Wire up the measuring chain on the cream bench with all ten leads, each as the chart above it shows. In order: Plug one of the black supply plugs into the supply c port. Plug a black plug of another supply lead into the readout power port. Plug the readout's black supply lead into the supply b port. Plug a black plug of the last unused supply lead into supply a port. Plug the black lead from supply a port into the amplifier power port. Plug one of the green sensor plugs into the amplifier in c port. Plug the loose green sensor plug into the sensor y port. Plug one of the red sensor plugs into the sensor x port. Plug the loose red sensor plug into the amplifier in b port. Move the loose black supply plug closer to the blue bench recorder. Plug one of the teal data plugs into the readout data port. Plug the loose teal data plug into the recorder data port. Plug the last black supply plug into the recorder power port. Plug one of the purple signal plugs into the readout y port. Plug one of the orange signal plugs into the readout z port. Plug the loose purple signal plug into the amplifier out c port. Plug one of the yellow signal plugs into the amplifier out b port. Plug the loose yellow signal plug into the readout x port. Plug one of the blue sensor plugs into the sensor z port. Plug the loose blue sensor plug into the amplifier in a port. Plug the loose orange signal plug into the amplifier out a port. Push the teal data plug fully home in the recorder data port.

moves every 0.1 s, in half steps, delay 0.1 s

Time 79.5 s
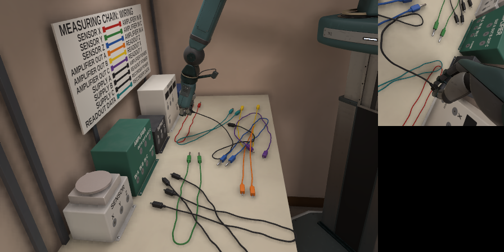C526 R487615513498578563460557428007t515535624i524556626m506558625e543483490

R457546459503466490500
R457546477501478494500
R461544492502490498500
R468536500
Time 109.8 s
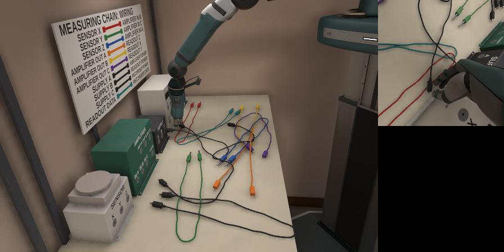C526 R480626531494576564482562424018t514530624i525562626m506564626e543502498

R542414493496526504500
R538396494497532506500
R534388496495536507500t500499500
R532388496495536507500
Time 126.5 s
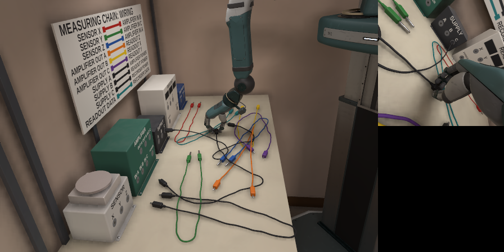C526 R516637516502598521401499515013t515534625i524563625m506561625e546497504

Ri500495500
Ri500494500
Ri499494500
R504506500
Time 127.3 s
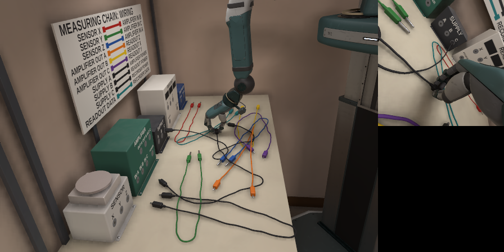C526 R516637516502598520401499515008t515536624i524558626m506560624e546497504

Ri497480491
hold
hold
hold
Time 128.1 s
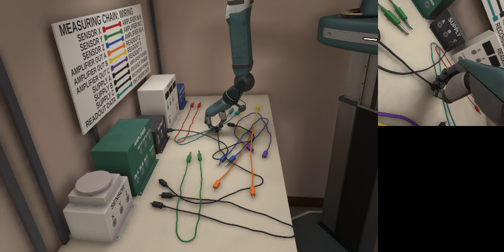C526 R516632516503598522401501513007t514536624i526556625m507560625e546490503

R475452507514470480500t505525489
R465460510517460476500
R461464510519454474500
R461466510519452474500t504527488i498484493
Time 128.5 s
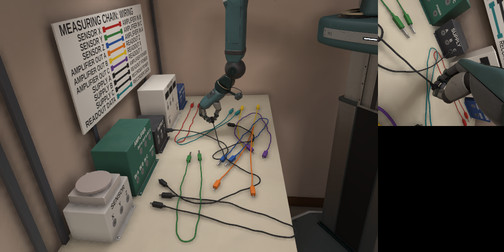C526 R510622519511593535402516488008t515536624i523558626m507559624e548480500

R461470512519450474500t504530486i497482492m499487493
R461476512517448474500t505533483i496481491m499485492
R461486512515448474500t505535482i495480491m498484492
R461496512513448476500
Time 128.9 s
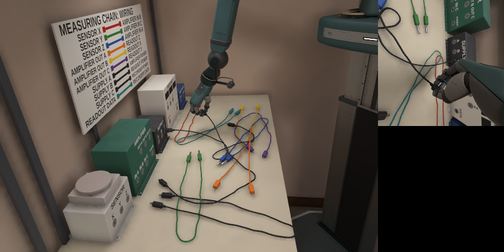C526 R501616522511585552418538456008t515536624i524558625m507559624e547478498

R461504512513448476500
R461510514512448479500
R463514514510448479500
R463516514508450479500
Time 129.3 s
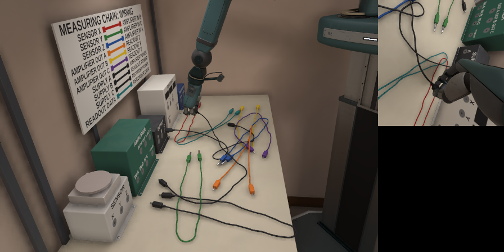C526 R492617526502578563449555434007t515536624i522558626m503558624e545485498

R463520514506458483500
R461526512505468489500
R461534508503480494500
R462538506502490498500t504534482m502486493
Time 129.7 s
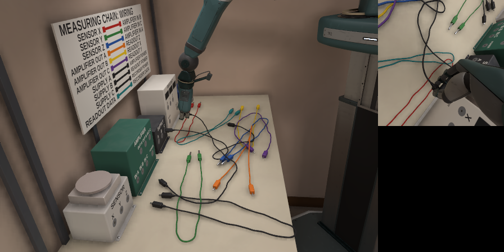C526 R484622529493575565476562425007t515536624i522558626m503558624e543497498

R470534505
R478526504
R488514501
Rt502528487i499482492m500489494
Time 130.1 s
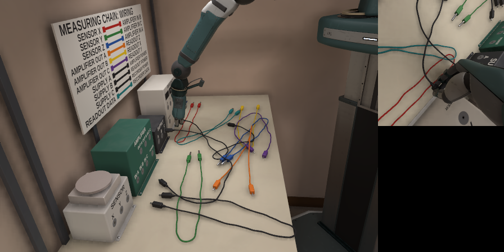C526 R478629530491575565479563425007t515536624i522558626m506559624e543507497

Rt501524490i499484493m500491495
Ri498485494
Rm499489495
hold
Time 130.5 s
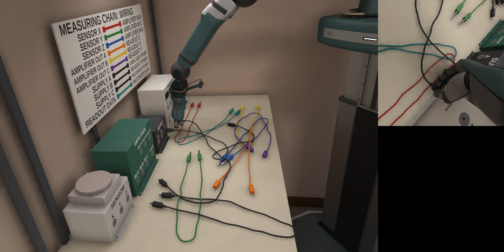C526 R478629530491575565478563425008t513536624i524557625m507560625e543507497

hold
R500500502
Rt504525490m499488495
hold
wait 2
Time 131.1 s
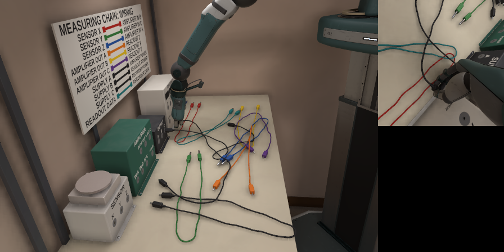C526 R478629530491575565478563425008t513535624i524557625m507560625e543507497

R494498501500498498500
R490498503500498496500t505525490
R488498503
R486498504500498498500
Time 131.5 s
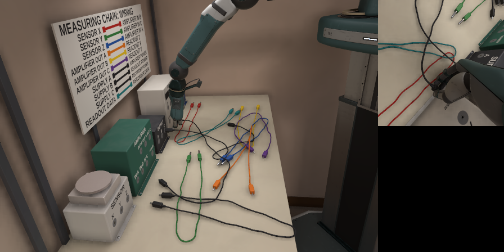C526 R476629530492576565480563425008t513535624i524557625m507560625e543509497

R488498503
R488498503
R488500501
R488502499
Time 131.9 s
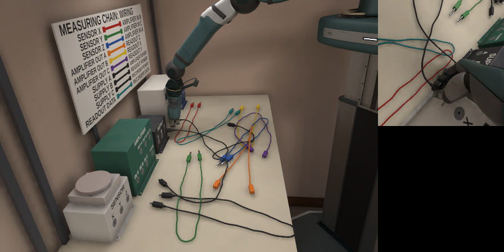C526 R473628531492576565481563424008t513535624i524557625m507560625e543513497

R486500502
R484500504t505527488m499488494
R482500504t505530486i496484493m499486493
R481498506t505534484i496482492m498485492
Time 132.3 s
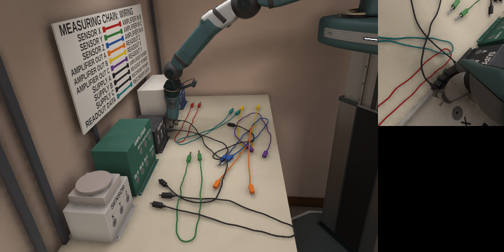C526 R472629531492576565482563424008t516535624i524558626m507559624e544517496

R479496506t504535483i496480491m498484492
R477496509t502534483
R479496508
R487498508t501536481i490483492
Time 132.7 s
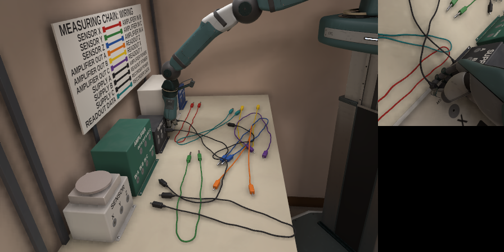C526 R470629531491576565481563424008t519535624i531556625m508559624e544520496

R498498502
R508500499
R508498499
R506498499
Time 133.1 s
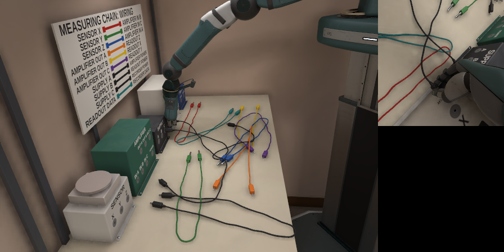C526 R470629531491576565481563424008t516537624i524559626m507560625e543516497

hold
hold
R502498500t502518493i498489496m499491496
R500498500t501500500i500499500m500499500
Rt500498500i500502500m500502500
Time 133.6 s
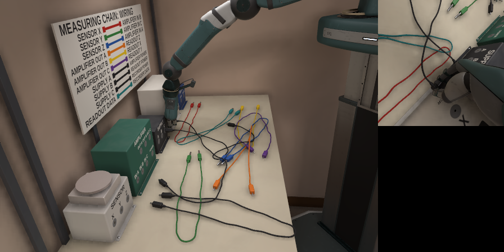C526 R470629531492576565481563424009t516535624i524559626m507561625e544517497

Rt500496500i500504500m500504500
Rt499493500i500507500m500506500
Ri499506499m500506500
Ri500503499m500501500
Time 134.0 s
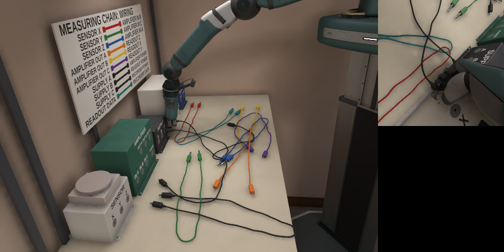C526 R471628531492576565481563424022t516529624i524566626m507567625e544517497

hold
R502498498500498500500i500499500
R507490491
R516480482500498500500t500499500i500501500m500501500
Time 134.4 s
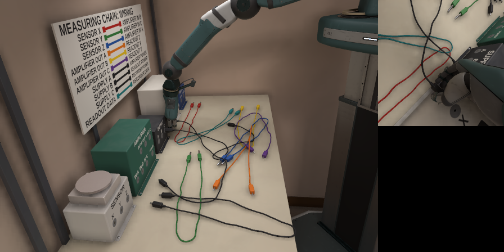C526 R471628531491576565482563424023t515528624i524566625m507566625e543516497

R529466475
R542456465500500502500
R549456448498506504500
R551464430497514506500
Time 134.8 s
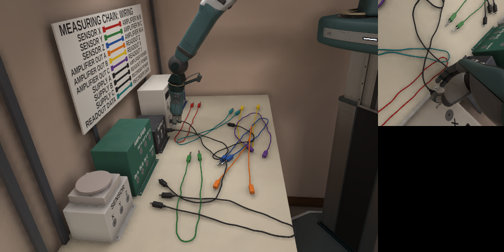C526 R479619522490576565480562424025t515527624i524567625m507567625e542494494

R540478409493522511500
R526492392492528515500
R513500384488532517500
R502502377484534518500
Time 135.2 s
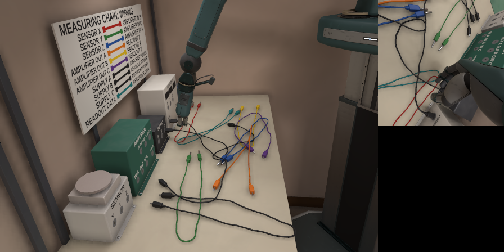C526 R486616500494579561458554427025t515527624i524567625m507567625e542482483

R490504374482534518500
R482504375478534519500
R474504376476536519500
R468504377472534519500
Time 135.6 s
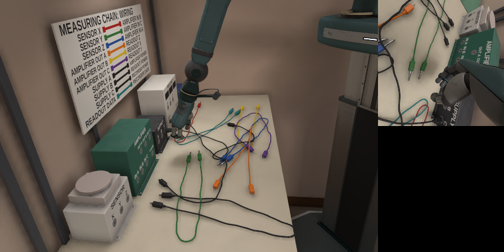C526 R482617473497587549433535434025t515527624i524567625m507567625e541482469

R463504381472534517500
R455504386469532514500
R448506395469532514500
R447512401469530512500
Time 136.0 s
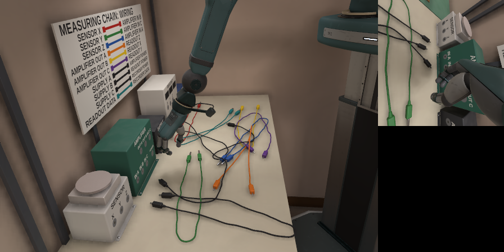C526 R474618451497595532417516446025t515527624i524567625m507567625e541485460

R452518417473524509500
R461526436479518508500
R475530460487512506500
R488528479492506503500
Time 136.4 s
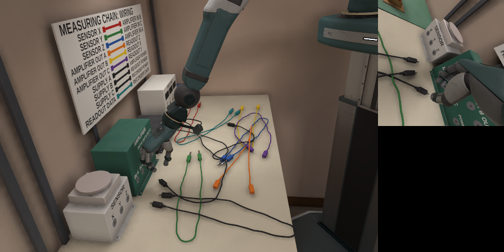C526 R465624434496599515408502460025t515527624i524567625m507567625e540498452

R495518491
hold
hold
R500500500
R500502500t500499500m500501500
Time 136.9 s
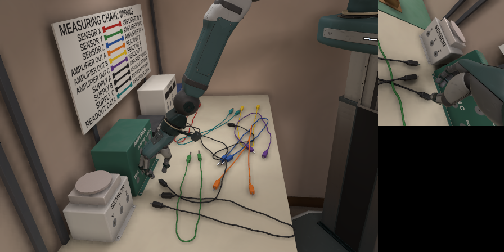C526 R464626433495599513408500461025t515527624i524567625m507567625e540501451

R504514504498502500500
R511528505
R511538507
R509540505
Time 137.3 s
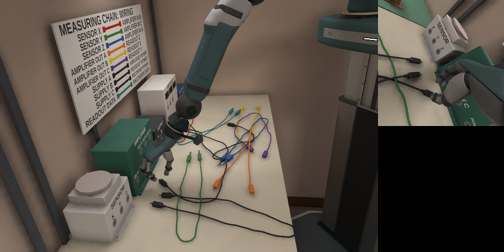C526 R466632434495599513407500462027t515526624i524567625m507568625e540505452

R506538503
R502530502
R500514500
hold
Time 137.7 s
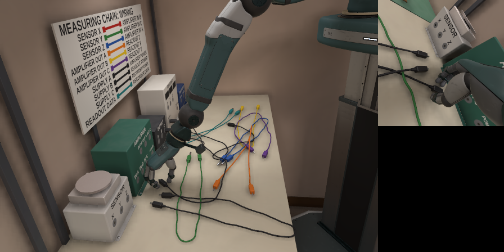C526 R466637434495599513407500462026t515526624i524567625m507568625e540510452

R502504502500500500500i500501501
Rt500504500i500497501m500495500
hold
Rt500504500i500495500m500495500
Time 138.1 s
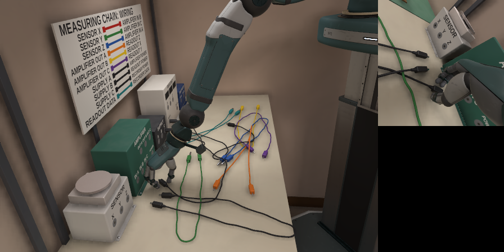C526 R466637434494599512407499462021t515529624i524566626m507564625e540510452

R502506502t500504500i500493499m500495500
Rm500495500
Rt500503500i500494500m500495500
Rt500498500i500496500m499500500
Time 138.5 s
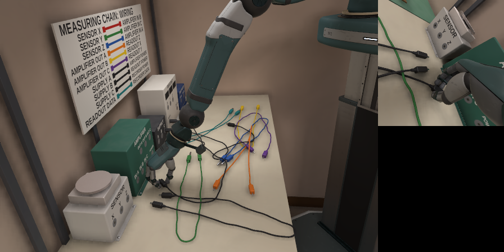C526 R466637434494599512407499462014t515531624i524560625m507560626e540510452

Ri500495500
Ri500494500
Ri500494500
Rt500501500i500497500m500499500
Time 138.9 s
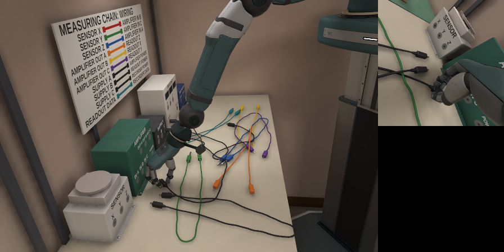C526 R466637434494599512407499462014t515529624i524555626m506561626e540510452

Rt501516496i498494497m500493497
Rt503529489i496488493m499486493
Rt505537483i495482491m499483491
Ri496481491
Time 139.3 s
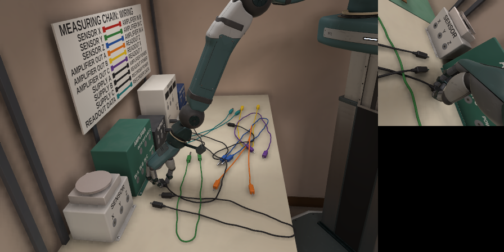C526 R466637434494599512407499462008t515533624i525554625m506558624e540510452

hold
Rm499484492
hold
hold
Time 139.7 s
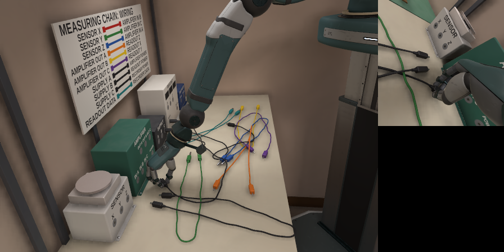C526 R467637434494599512407500462008t514532624i524554625m504557624e540510452

R500486504
R503464508502498500500
R512440519508494497500t505533485m502487493
R525426529513488494500t503526489i497485493m502490495
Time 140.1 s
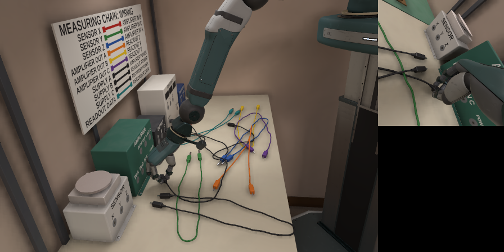C526 R468630436495599515408501460008t515533624i524554625m504557624e540502452

R537418544521480492500t503527489
R547420559525474487500t504531486i495483492m500488494
R550430573528468485500t504534484i493482492m500485493
R550446583532464482500t505535483i494481491m499485492
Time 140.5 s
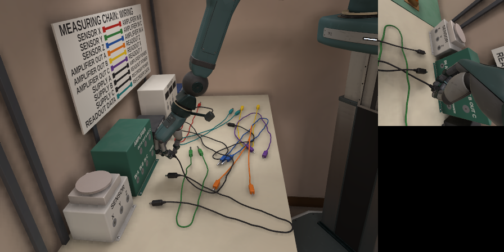C526 R477613448497595531418516445008t515533624i525554625m507557625e542481457

R541468594532460478500
R532486603530460477500
R518506609527458475500
R506522610523458475500
